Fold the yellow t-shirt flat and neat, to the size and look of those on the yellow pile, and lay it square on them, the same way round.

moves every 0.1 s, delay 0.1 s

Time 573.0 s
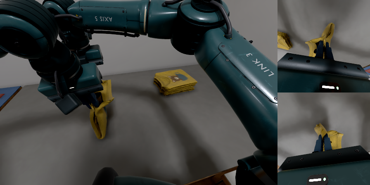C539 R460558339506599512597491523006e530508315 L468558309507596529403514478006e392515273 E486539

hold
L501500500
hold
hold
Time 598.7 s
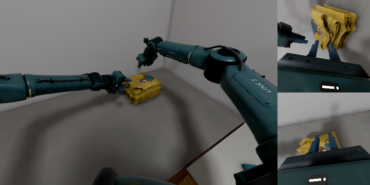C539 R508580421472577558586493551030e563535325 L486589384553550568444581484034e415534292 E486539

R506503504 L502502502500501500500e503501501
hold
hold
hold
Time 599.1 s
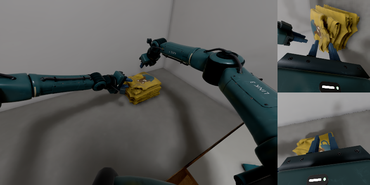C539 R511581423470577557586496551030e563536325 L487590385554550568444581485034e416534293 E486539

L499500498500500500503
L498499495
L498498492499499499496
L498498491
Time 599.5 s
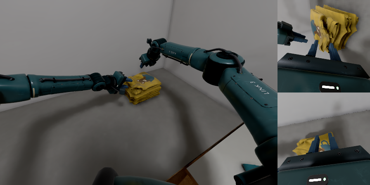C539 R510581423470577557586495551030e563536325 L487590384554550568444581485037e414534292 E486539

L499498491
L500498491
L502498491
L503499491
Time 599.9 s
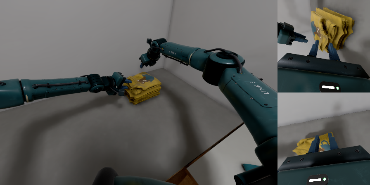C539 R510581423470577557586495551030e563536325 L486589380554550568445582484032e409537290 E486539

L505500490
L506500489
L508500489
L509500491
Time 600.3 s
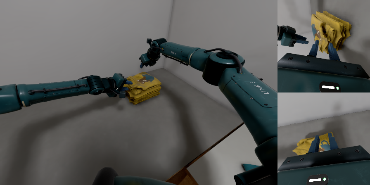C539 R510581423470577557586495551030e563536325 L489589375554550568445582483032e406542288 E486539

L508501494
L506502497
L506502500
L506503503
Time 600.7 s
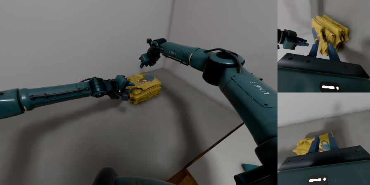C539 R510581423470577557586495551030e563536325 L492589373554550568445582484032e407544288 E486539

L506505505e509500505
L506506506
L505504507
L505505507
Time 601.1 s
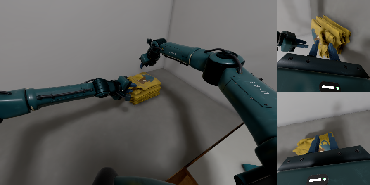C539 R510582423470577557586495551030e563536325 L494591375554550568445582484032e411545290 E486539

L504505507
L503505507
hold
L500500502
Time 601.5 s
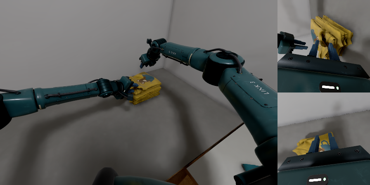C539 R510582423470577557586495551030e563536325 L496593378554550568445582484032e413545292 E486539

hold
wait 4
L501500499
hold
hold
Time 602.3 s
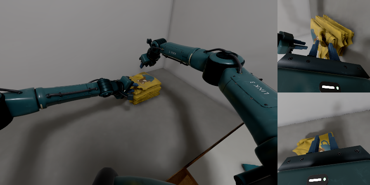C539 R510582423470577557586495551030e563536325 L496593378554550568445582484032e414546292 E486539

hold
L500500500500500500483
hold
hold
hold
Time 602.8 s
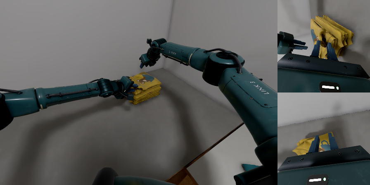C539 R510582423470577557586495551030e563536325 L496593378554550568445582484015e414546292 E486539

L500500500500500500485
hold
hold
hold
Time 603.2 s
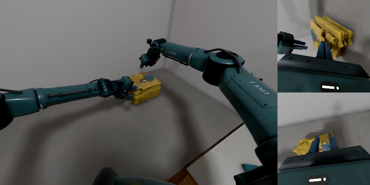C539 R510582423470577557586495551030e563536325 L496593378554550568445582484002e414546292 E486539

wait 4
L498500499
L496500498
L495501497
L495502497
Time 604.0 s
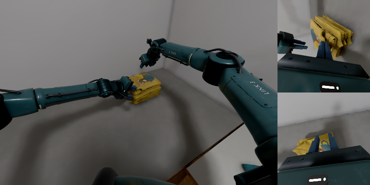C539 R510582423470577557586495551030e563536325 L495593378554550568445582484002e412546291 E486539

L495503497
L495503497
L495504497
L495504497
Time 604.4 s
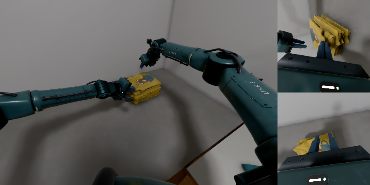C539 R510582423470577557586495551030e563536325 L493594376554550568445582484002e411547290 E486539

L496505497
L497505497
L498505498
L498504499
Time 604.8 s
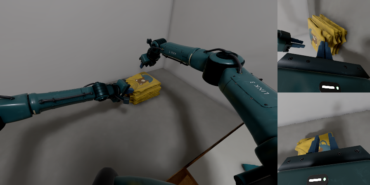C539 R510582423470577557586495551030e563536325 L492596375554550568445582484002e409549289 E486539

L499503499
hold
hold
hold
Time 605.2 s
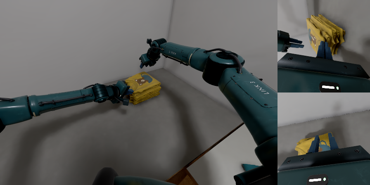C539 R510582423470577557586495551030e563536325 L491597375554550568445582484002e408550289 E486539

hold
R499503501500500500496 L500500500501500500515
R499505503
R499507504
R499508504 L499500500
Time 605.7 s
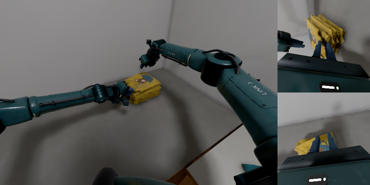C539 R510583424470577557586495551026e562537326 L491597375554550568445582484017e408550289 E486539

R499510504 L496500497
R499510504 L492500494
R499511504 L490499492
R499511504 L490498491500500500505
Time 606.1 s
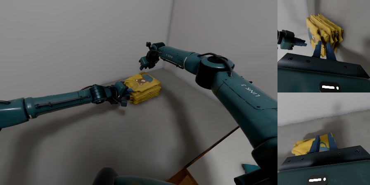C539 R510588425470577557586496551026e557541326 L488597372554550568445582484017e405551287 E486539

R500511503 L489497489e487494493
R500512502 L489495488500500500497e486493492
R499512502 L490492487e486495491
R500511502 L491492487e487496491
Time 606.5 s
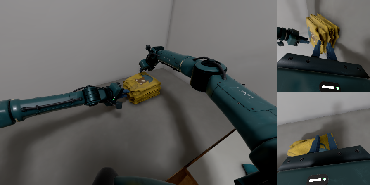C539 R509592427470577557586495551026e554543326 L484595367554549568445582484018e399549283 E486539

R500511501 L492492487e487495491
R500512500 L494492486e489495492
R500510500 L496491487e490497492
R501509500 L496491488e491498492
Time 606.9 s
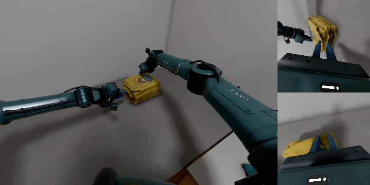C539 R510596427470577557586495551026e552546325 L481591362554550568445582484018e395547280 E486539

R500509500 L497493488e492498493
R500508501 L499493490e494497495
L500496495e496498497
L500498499e499500499
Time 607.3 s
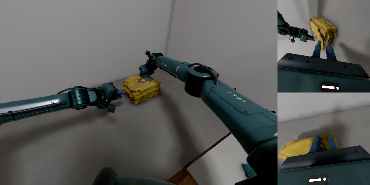C539 R510599427470576557586495551026e551547325 L480588358554549568445582484018e391546277 E486539

hold
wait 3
R500502500
R500503500
hold
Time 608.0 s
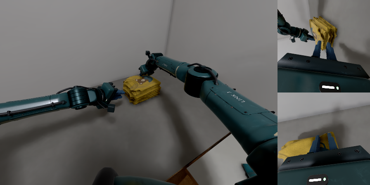C539 R510600427470576557586495551026e550548325 L480588358554550568445582484018e391546277 E486539

R500503499
hold
R500503500
R500504500
